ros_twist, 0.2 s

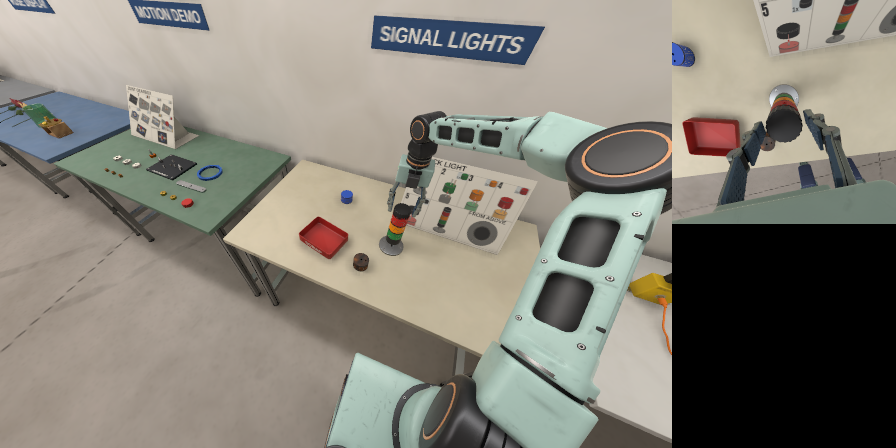R 578 158 221, 0 0 -100, 6 -100 0, 69. Base. Camera -8 164 762, 61 25 -76, 38 -93 0

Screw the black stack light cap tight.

twist: {linear: {x: 0.000, y: 0.000, z: 0.000}, angular: {x: 0.00, y: 0.00, z: 1.89}}
gripper: {position: 0.069}
cmd_vel: {linear: {x: 0.000, y: 0.000}, angular: {z: 0.00}}
